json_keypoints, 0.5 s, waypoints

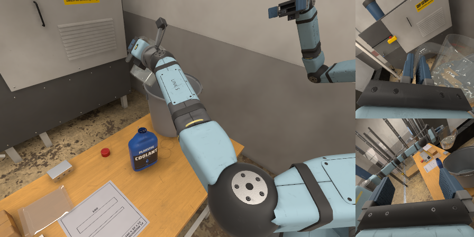R 566 -162 598, 19 98 -7, 88 -20 -43, 94. L 867 345 473, 98 -21 -3, -18 -76 -63, 9. Camera 353 743 703, 46 -61 -65, -76 -65 8
{"right": {"points": [543.2, -279.7, 606.5, 515.4, -150.8, 622.6, 615.7, -173.4, 573.5]}, "left": {"points": [749.5, 369.5, 476.9, 864.1, 333.5, 463.7, 869.5, 355.9, 482.2]}}

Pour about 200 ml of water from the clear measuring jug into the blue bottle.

{"right": {"points": [542.3, -280.1, 607.0, 514.4, -151.2, 623.3, 614.8, -173.7, 574.2]}, "left": {"points": [771.3, 337.2, 475.4, 885.6, 300.6, 465.1, 889.8, 315.7, 477.4]}}
